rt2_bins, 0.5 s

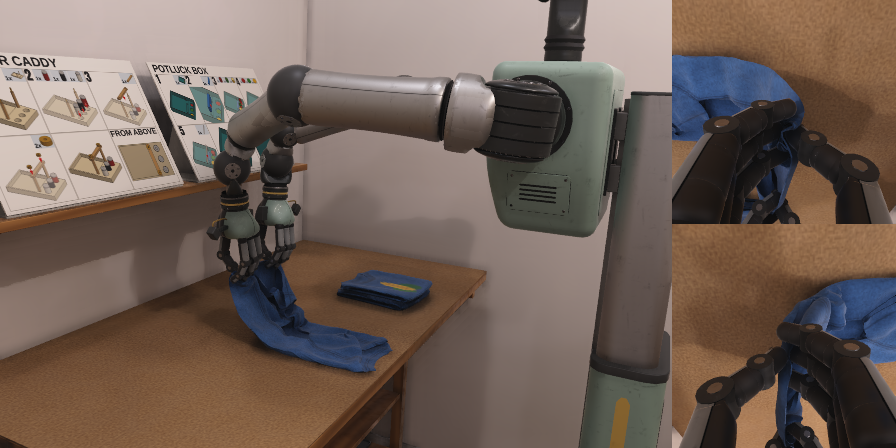R 659 -21 952, -2 9 -100, -100 0 2, 0, tips 0 -6 144, 23 3 145, 0 11 149, -23 3 146. L 659 102 953, -3 -9 -100, 100 -1 -2, 0, tips 0 10 144, 23 0 145, 0 -8 148, -23 0 146. Base. Camera -115 1138 1363, 45 -86 -22, -88 -47 4

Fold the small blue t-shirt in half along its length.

0 150 126 104 132 99 124 255 128 128 128 128 128 128 128 128 128 128 128 128 150 128 104 123 99 132 255 128 128 128 128 128 128 128 128 128 128 128 128 128 128 128
